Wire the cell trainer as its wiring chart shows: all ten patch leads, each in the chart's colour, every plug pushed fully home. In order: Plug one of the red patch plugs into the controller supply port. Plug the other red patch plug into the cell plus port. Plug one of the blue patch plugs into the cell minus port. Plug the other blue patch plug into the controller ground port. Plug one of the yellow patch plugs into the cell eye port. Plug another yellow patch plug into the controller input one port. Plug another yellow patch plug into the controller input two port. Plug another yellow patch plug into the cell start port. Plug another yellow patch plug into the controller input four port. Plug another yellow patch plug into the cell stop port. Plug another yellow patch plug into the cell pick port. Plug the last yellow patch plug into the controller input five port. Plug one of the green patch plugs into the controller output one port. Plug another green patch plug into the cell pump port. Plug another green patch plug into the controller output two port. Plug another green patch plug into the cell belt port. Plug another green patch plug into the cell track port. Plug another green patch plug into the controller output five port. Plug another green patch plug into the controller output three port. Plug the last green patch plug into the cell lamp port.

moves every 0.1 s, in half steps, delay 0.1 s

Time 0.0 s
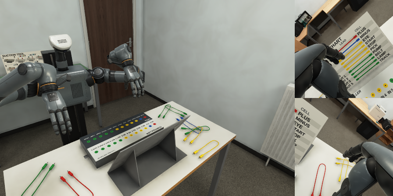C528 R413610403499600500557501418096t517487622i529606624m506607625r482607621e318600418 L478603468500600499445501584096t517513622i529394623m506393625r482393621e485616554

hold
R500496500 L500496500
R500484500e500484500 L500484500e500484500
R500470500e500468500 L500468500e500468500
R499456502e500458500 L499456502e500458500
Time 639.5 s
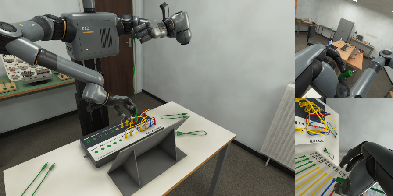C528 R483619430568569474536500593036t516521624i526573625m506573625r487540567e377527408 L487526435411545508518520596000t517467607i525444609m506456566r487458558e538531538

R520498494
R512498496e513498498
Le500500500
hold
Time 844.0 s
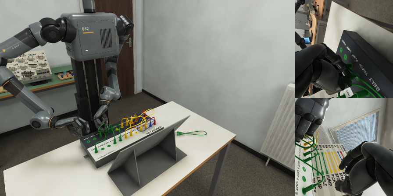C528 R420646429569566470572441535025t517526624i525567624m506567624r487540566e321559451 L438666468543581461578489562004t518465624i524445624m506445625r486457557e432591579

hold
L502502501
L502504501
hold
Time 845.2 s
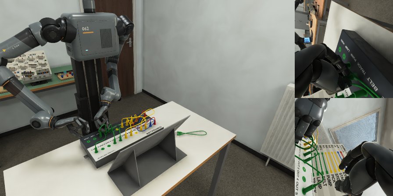C528 R420646429569566470572441536025t517526624i525567624m506567624r487540566e321559451 L438667468543581460578489562004t518465624i524445624m506445625r486457557e433592579

L502506501501510498500
L502506501502516501500
L503504502502520501500e550518503
L503504502501520498500
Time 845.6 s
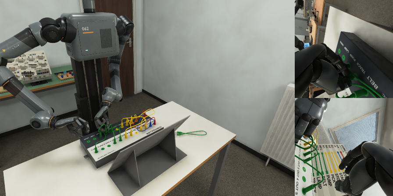C528 R420646429569566470572440536025t517526624i525567624m506567624r487540566e321559451 L439668468539581457583489555004t518465624i524445624m506445625r486457557e437593579

L503504502501520498500
L501504503502520501500
L501504503502520501500e563514497
L501504503500518500500e569514495
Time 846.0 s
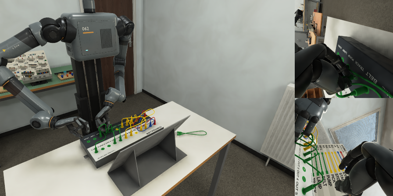C528 R420646429569566470572441536025t517526624i525567624m506567624r487540566e321559451 L439668468533581452590489543003t518465624i524446624m506445625r486457557e447596580

L502504501500516500500
L502502501500512500500
L499502502500510500500e526504495
hold
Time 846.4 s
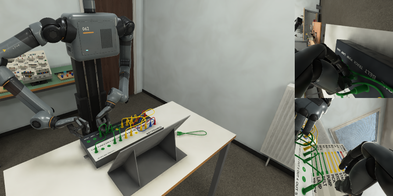C528 R421646429569566470572441535025t517526624i525567624m506567624r487540566e321559451 L440668468528581448594489533003t518465624i524445624m506445625r486457557e458598579

hold
hold
Lt500486496i500504499m500507497
Lt501479492i499508497m500511494r500500501
Lt502473489i499511496m500514493
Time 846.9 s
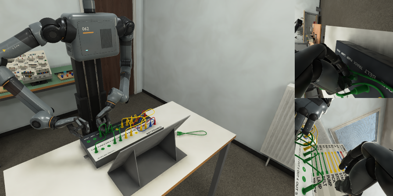C528 R421646429569566470572441536025t517526624i525567624m506567624r487540566e321559451 L440668468527581448594489532003t518465624i524446624m506445625r486457557e460599579

hold
L500504500r500500499
L500508500
L498510499
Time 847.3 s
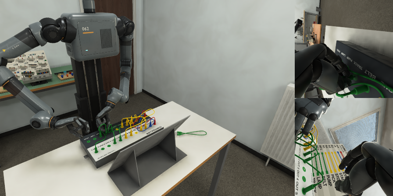C528 R420646429569566470572441536025t517526624i525567624m506567624r487540566e321559451 L440668468527581448594489532002t517464624i524447624m506445625r486457557e460599579

L498510499
L500510500
L500512500
L500514500
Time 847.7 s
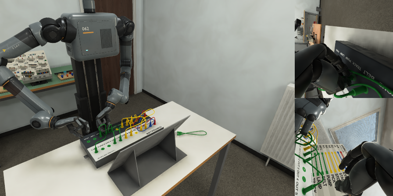C528 R421646429569566470572441536025t517526624i525567624m506567624r487540566e321559451 L439669468527581448594489532002t517464624i524447624m506445625r486457556e460599579

L502514501
L502516501
L500518500
L500518500
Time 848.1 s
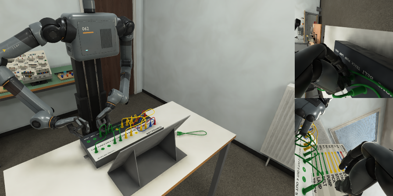C528 R420646429569566470572441536025t517526624i525567624m506567624r487540566e321559451 L440670468527581448594490532001t517464624i524447624m506445625r486457556e461599578

L501518498
hold
hold
hold
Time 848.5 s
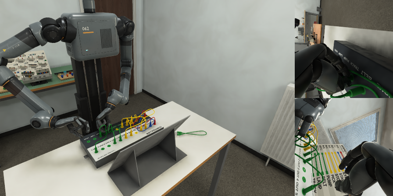C528 R420646429569566470572441536025t517526624i525567624m506567624r487540566e321559451 L439671468527581447594490532001t517465624i524448623m506446625r486457556e461599578

L500514500
L502510501
L502508501
L502506501
L500506500503500499500
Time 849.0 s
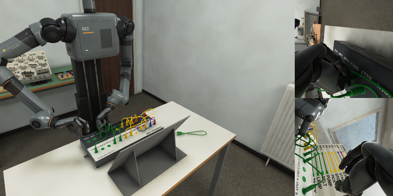C528 R420646429569566470572441536025t517526624i525567624m506567624r487540566e321559451 L440670468527581448594490532001t517465624i524447623m506445625r486457556e461599578

L500504500t503473489i499510496
Lt502481493i500505498m500508495r500501502
Lt501496498i501495500m500498498r500501505
Lt500506500i501488501m500490499r500502509
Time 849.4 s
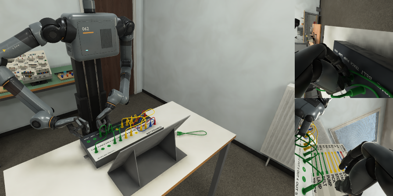C528 R421646429569566470572441536025t517526624i525567624m506567624r487540566e321559451 L440670468527581448594489532002t517465624i524447624m506445625r487458557e460599578

Lt500508500i501487501m500489500r500501508
Lt499508500i501489501m500489500r500501506
Lt500504500i501493500m500490501r500500504
Lm500491501r500500503
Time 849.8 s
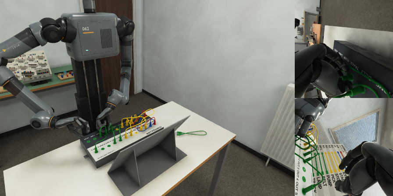C528 R421646429569566470572441536025t517526624i525567624m506567624r487540566e321559451 L440670468527581448594490532018t517471623i525433625m506438623r487460566e461599578

Lt500503500i500498500m500492502
Lm500492502
L499504497i500501501
Lt499503501m500494502
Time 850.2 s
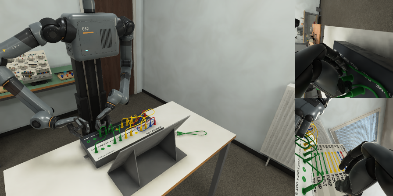C528 R420646429569566470572441536025t517526624i525567624m506567624r487540566e321559451 L439670468527581448594489532022t517471623i526430625m506434624r487460568e460599578

Li500503500
L501502498t499503501i500503500m500495503
L496492507i500503500r500500499
L490478517i500502500m500497502
L487466520t500501500
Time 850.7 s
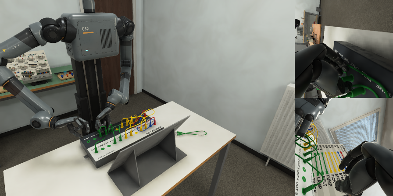C528 R421646429569566470572441535025t517526624i525567624m506567624r487540566e321559451 L439670469527581448594489532024t516473624i525434625m506431626r487460568e460599579

L489460521t500499500m500500499
L492460516m500501499
L493460512t501498500m500504499
L494460510e493490519
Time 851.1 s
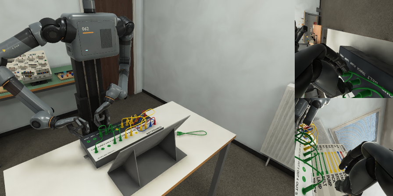C528 R420646429569566470572440536025t517526624i525567624m506567624r487540566e321559451 L437662473527581448594489532024t516473624i525434625m506431626r487460567e456596585

L496460510m500503499
L500460507
L503460507
L505456508
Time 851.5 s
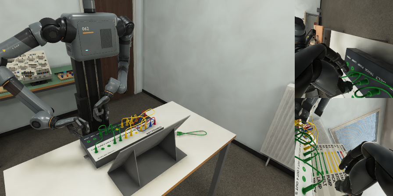C528 R421646429569566470572441535025t517526624i525567624m506567624r487540566e321559451 L436653475527581448594489532021t517472624i525434625m506434625r487460567e454594589

L510448511
L521434515
L532426520t500502500i500498500m500498500
L546432528506498501500
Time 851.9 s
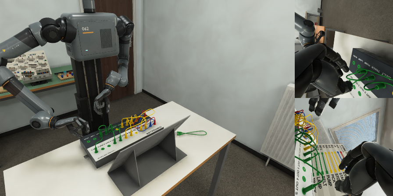C528 R420646429569566470572440535025t517526624i525567624m506567624r487540566e321559451 L439641478527581448594489532021t517472624i525434625m506435625r487460567e453592593

R500498500i500501500 L560446532510494504500
R502486501496498502500 L574460529515488507500t500505500i500495500m500495500
R502470501493494503500t500499500m500501500 L584472524521486508500t500502500i500498500m500498500
R503456502490492505500 L589480519521486508500t500506500i501494500m500494500
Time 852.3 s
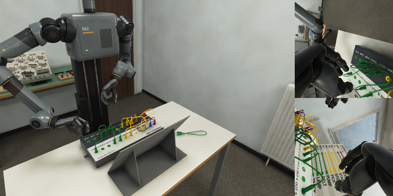C528 R421645429569566469572441537025t517526624i525568624m506567624r487540566e321558451 L451629484527585455593490535026t517475624i525432625m506432625r487460567e456590597

R505448503489490507500 L593486517521484508500t500501500i500499500m500499500
R507446507487490506500 L593492517521482508500t500506500i501494500m500494500
R510446506487490506500i500501500m500501500 L593494517518482509500t500501500i500499500m500499500
R510450506486488508500 L590500518517478510500t500506500i501494500m500494500
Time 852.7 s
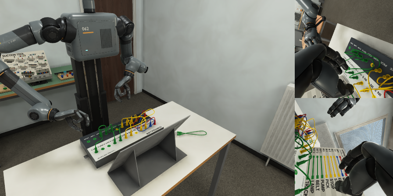C528 R422634430568566468572448546026t517525624i525568625m506568624r487540566e318548449 L470625489525593472589490544035t517479624i526427625m506427625r487460567e461593592

R510454506486488508500t500499500i500501500 L588506517515476509500t500501500i500499500m500499500
R510458506487488506500 L591510516514474511500t500506500i501494500m500494500
R512462507487490506500i500501500m500501500 L593514517514474511500t500501500i500499500m500499500
R514466508486490508500t500499500 L594516515513474510500t500507500i501494500m500494500
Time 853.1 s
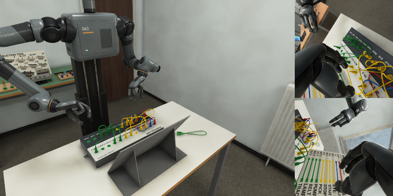C528 R424624431567567467570458557028t517525624i526569625m506569624r487540566e317538446 L489626494520597486581491557043t517483624i526423625m506423625r487460567e467595587

R515468509486488508500t500499500i500501500 L593518513511472509500t500502500i500499500m500499500
R520468510487488506500 L593522510508470510500t500507500i501494500m500494500
R521470511487490506500t500499500i500501500m500501500 L590526506505470508500t500502500i500499500m500499500
R525470513486490508500 L587532507503470507500t500507500i501494500m500493500
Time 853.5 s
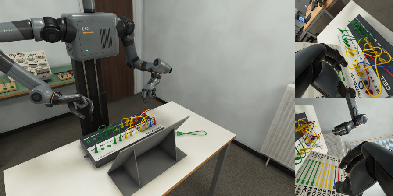C528 R427616433566567466567468567030t517524624i526570625m506570624r487540566e318531444 L509630497513599498568493573053t517488624i527418625m506418625r487460567e475597582

R528470515486488508500t500499500i500501500m500501500 L585538507505470508500t500502500i500498500m500497500e518506474
R533472515486488508500 L582544508503468507500t500507500i501493500m500493500
R536478515486490508500t500499500i500501500m500501500 L580548507501468506500t500504500i500496500m500497500
R537480516487490506500 L580548504500470504500t500508500i501492500m500492500
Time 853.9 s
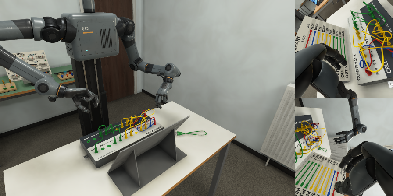C528 R433610436565567464563480575031t516523624i526571625m506571624r487540566e319528442 L527638499507600503550494586063t517493624i527413625m506413625r487460567e479598577

R541480518487488506500t500498500i500501500 L581548503498468503500t500512500i501489500m500489500
R542482519487488506500 L579552502496468502500t500515498i501486499m500484500
R543484517487490506500i500501500m500501500 L574556501496470502500t500512498i501490498
R541486518489490507500 L566554500497472501500i501495498
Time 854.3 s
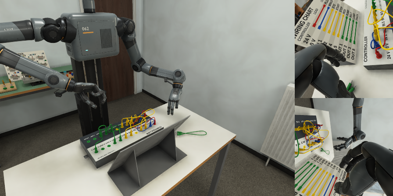C528 R441606439565566462558490581033t516522624i526572625m506572625r487540566e323531438 L542647499502600503531497595085t516504624i528402625m506403625r487460567e485598571

R534490516491492506500i500501500m500501500 L554546500497476501500
R526494511492494505500 L539536501498484499500
R518496509494496501500 L526526500498488499500m500499500
R509498505497496501500 L512512500
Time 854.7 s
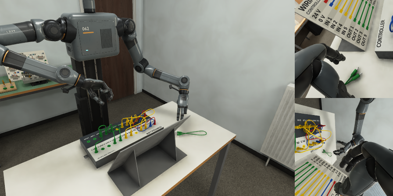C528 R450604443564566461552500585035t516521624i526573625m506573625r487540566e329534431 L556659499499600500511500599096t516513622i529398625m506394625r487460567e490597565

Re511492490
L500500500
hold
hold
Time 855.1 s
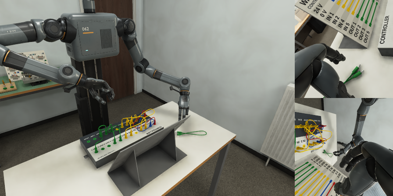C528 R451604444564566461551502586035t516521624i526573625m506573625r487540566e331533429 L558661499499600500509500600096t516513622i529398625m506393625r487460567e490597564

hold
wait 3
Lm500511500
Lm500539491
Lm500557469
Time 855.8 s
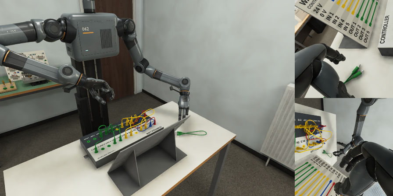C528 R451604444564566461551501586035t516521624i526573625m506573625r487540566e331533429 L558661499499600500509500600096t516513622i529398625m506395625r487460567e490597564

Lm500547454
Lm500523462
hold
Lm500502493
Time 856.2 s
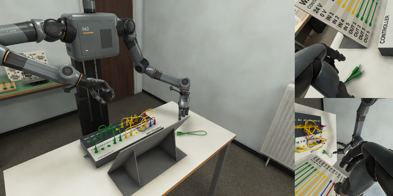C528 R451604444564566461551501586035t516521624i526573625m506573625r487540566e331533429 L558661499499600500509500600070t516513622i529398625m506455582r487460567e490597564

Lm500501497
hold
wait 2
R500502500 L500502500
R500514500e501514498 L500514500e496514495
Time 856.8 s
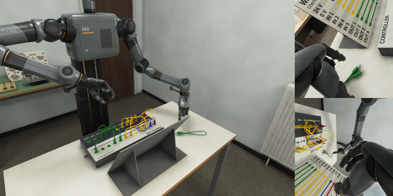C528 R451604444564566461551501586035t516521624i526573625m506573625r487540566e331533429 L558661499499600500509500600069t516513622i529398625m506457575r487460567e490597564

R500530500e500530500 L500530500e496532495
R500544500e500544500 L500544500e497542498
R500550500e500550500 L500550500e499544497
R500548500e500548500 L500548500e500542500
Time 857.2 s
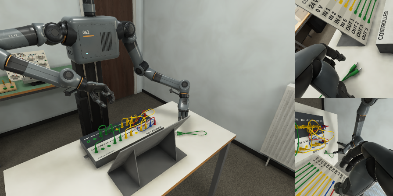C528 R451610444564566461551501586035t516521624i526573625m506573625r487540566e331539429 L558667499499600500509500600069t516513622i529398625m506457575r487460567e490603563

R500540500e500540500 L500540500e499542502
R500524500e500526500 L500524500e498538503
hold
hold
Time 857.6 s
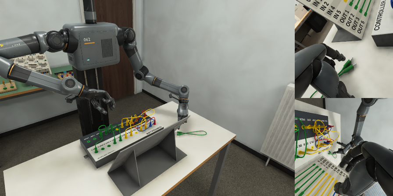C528 R451618444564566461551501586035t516521624i526573625m506573625r487540566e331548429 L558675499499600500509500600069t516513622i529398625m506457575r487460567e490612563

Li500497499
hold
R500502500
Li500497499
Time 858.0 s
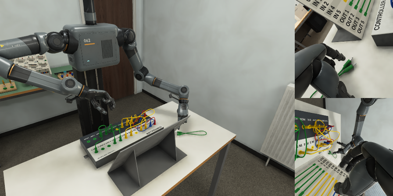C528 R451618444564566461551501586035t516521624i526573625m506573625r487540566e331548429 L558676499499600500509500600070t516513622i529397625m506457575r487460567e490612563

hold
hold
hold
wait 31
L489512498
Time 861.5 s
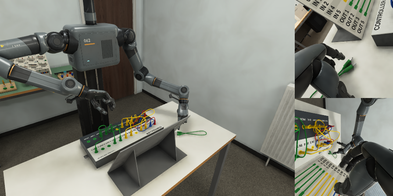C528 R451619444564566461551501586035t516521624i526573625m506573625r487540566e331548429 L558676499499600500509500600071t516513622i529395624m506457575r487460567e490612563

L482524496
L485528498
L493526500
L497524501
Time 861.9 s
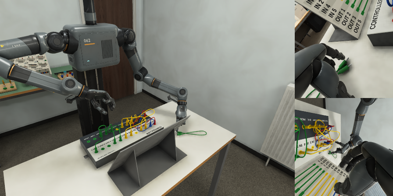C528 R451619444564566461551501586035t516521624i526573625m506573625r487540566e331548429 L555680499499600500509500600071t516513622i529395624m506457575r487460567e488613563

L499522502
L501514503
L501508503
L501504506
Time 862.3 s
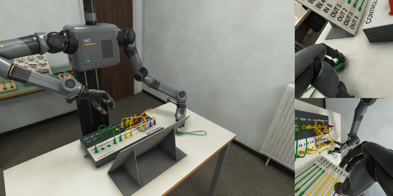C528 R451619444564566461551501586035t516521624i526573625m506573625r487540566e331548429 L555684499499600500509500600071t516513622i529395624m506457575r487460567e488613562

L503502511
L503500514
L502500513
L502500513
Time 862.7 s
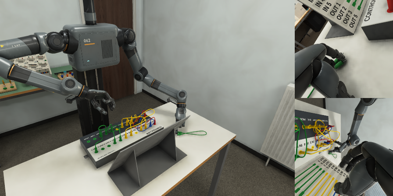C528 R451619444564566461551501586035t516521624i526573625m506573625r487540566e331548429 L555685501499600500509500600071t516513622i529395624m506457575r487460567e488613563

L502500513
hold
hold
L500500500
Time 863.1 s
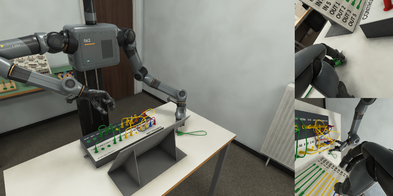C528 R451619444564566461551501586035t516521624i526573625m506573625r487540566e331548429 L555685503499600500509500600071t516513622i529395624m506457575r487460567e488613564

hold
hold
hold
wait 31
L501500494499498502500
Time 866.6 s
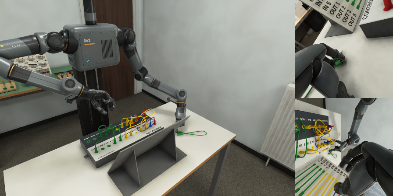C528 R451619444564566461551501586035t516521624i526573625m506573625r487540566e331548429 L555685503499600500509500600071t516513622i529395624m506457575r487460567e488613564

L506500487
L510500487
L512500491
L514500497
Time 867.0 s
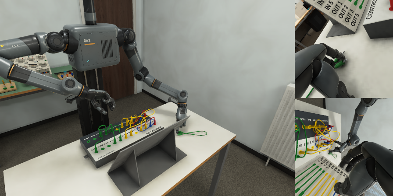C528 R451619444564566461551501586035t516521624i526573625m506573625r487540566e331548429 L557685501499600499508501600071t516513622i529395624m506457575r487460567e490613562

L513500501
L512500507
L512500512
L511500516
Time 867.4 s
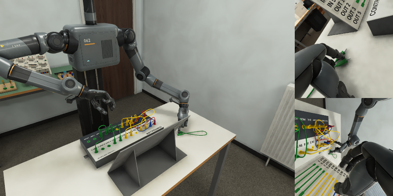C528 R451619444564566461551501586035t516521624i526573625m506573625r487540566e331548429 L560685502499600499508501600071t516513622i529395624m506457575r487460567e492612561

L510500518
L509500520
L509500520
L509500520
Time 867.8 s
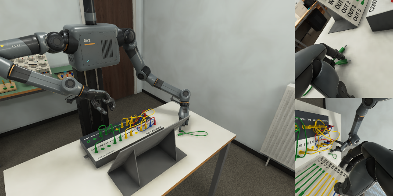C528 R451619444564566461551501586035t516521624i526573625m506573625r487540566e331548429 L562685506499600499508501600071t516513622i529395624m506457575r487460567e494611562

L508500517
L508500514
L506498513
L505498508
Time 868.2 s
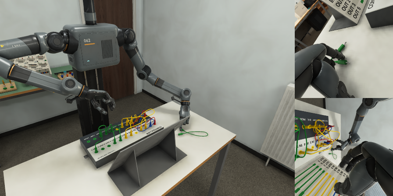C528 R451619444564566461551501586035t516521624i526573625m506573625r487540566e331548429 L563685509499600499508501600071t516513622i529395624m506457575r487460567e495610564

hold
hold
L500500500
hold
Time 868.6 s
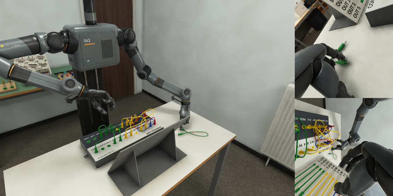C528 R451619444564566461551501586035t516521624i526573625m506573625r487540566e331548429 L564685510499600499508501600071t516513622i529395624m506457575r487460567e495610564

hold
hold
hold
hold
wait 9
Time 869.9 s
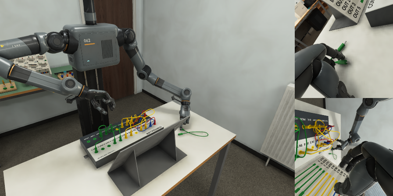C528 R451619444564566461551501586035t516521624i526573625m506573625r487540566e331548429 L564685510499600499508501600071t516513622i529395624m506457575r487460567e495610564

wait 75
L500492493500504500500t501499501i500501501
L499486486500510500500t501492502i500503501
L499486483500514500500t500493502i499504501
L498492485500516500500i499508501
